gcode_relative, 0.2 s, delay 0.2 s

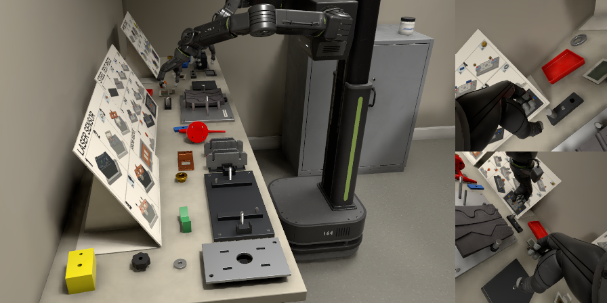R 535 -77 131, 0 4 -100, 96 29 1, 44, tips 13 11 104, 18 68 105, 3 68 105, -10 68 102, -23 70 92. L 693 115 104, -1 0 -100, -100 1 1, 30, tips 13 -19 104, 17 -61 105, 3 -63 105, -10 -62 102, -23 -64 92. Base. Camera 672 1728 644, -11 -88 -47, -99 13 0

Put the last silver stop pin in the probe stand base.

T1 G91 G1 X-2.8 Y-19.9 Z6.1 A0.5 B0.4 C4.3 S50.0
T1 M100 (thumb) 0.0 -1.1 0.0
T1 M100 (index) 0.0 0.9 0.0
T1 M100 (middle) 0.0 0.9 0.0
T1 M100 (ring) 0.0 1.1 0.0
T1 M100 (little) -0.1 1.3 0.0
T2 G91 G1 X2.4 Y-1.3 Z-14.2 A0.0 B0.0 C0.0 S32.0
